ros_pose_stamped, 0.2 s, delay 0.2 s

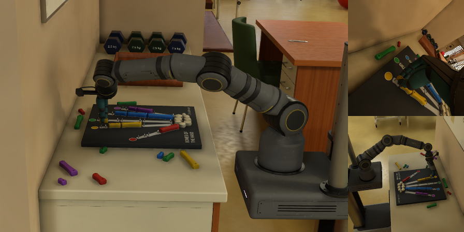R 594 -163 49, 1 -7 -100, 5 -100 7, 8, tips 13 27 104, 18 47 106, 4 48 105. Base. Camera 466 1422 658, -6 -93 -35, -100 5 4
pose: {position: {x: 0.5945, y: -0.1633, z: 0.0492}, orientation: {x: 0.999, y: 0.026, z: 0.002, w: 0.033}}
gripper: {position: 0.0076}
thumb: {thumb_x: 0.0130, thumb_y: 0.0272, thumb_z: 0.1041}
index: {index_x: 0.0176, index_y: 0.0466, index_z: 0.1060}
middle: {middle_x: 0.0040, middle_y: 0.0481, middle_z: 0.1048}
base: {forward: 0.0000, left: 0.0000, turn_left: 0.000}

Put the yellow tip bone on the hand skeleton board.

pose: {position: {x: 0.5946, y: -0.1625, z: 0.0421}, orientation: {x: 0.999, y: 0.026, z: 0.002, w: 0.033}}
gripper: {position: 0.0000}
thumb: {thumb_x: 0.0138, thumb_y: 0.0367, thumb_z: 0.1009}
index: {index_x: 0.0169, index_y: 0.0396, index_z: 0.1035}
middle: {middle_x: 0.0032, middle_y: 0.0459, middle_z: 0.1042}
base: {forward: 0.0003, left: 0.0002, turn_left: 0.000}
